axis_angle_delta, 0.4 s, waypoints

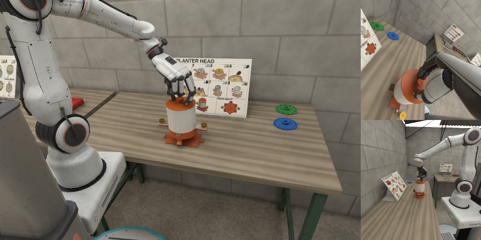R 392 -307 210, 1 0 -100, -42 -91 0, 44, tips 21 33 177, 34 99 178, 9 99 177, -14 57 94, -31 55 85. Base. Camera -460 -455 627, 84 15 -52, 13 -99 -7

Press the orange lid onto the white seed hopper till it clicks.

position: 0.1 -1.0 5.0; rotation: -0.80 -0.60 0.04 0.5; gripper: 5.9; thumb: 0.0 -0.6 0.0; index: 0.0 0.7 0.0; middle: 0.0 0.6 0.0; ring: 0.0 0.0 0.0; little: 0.0 0.0 0.0
base: 0.1 0.0 0.0
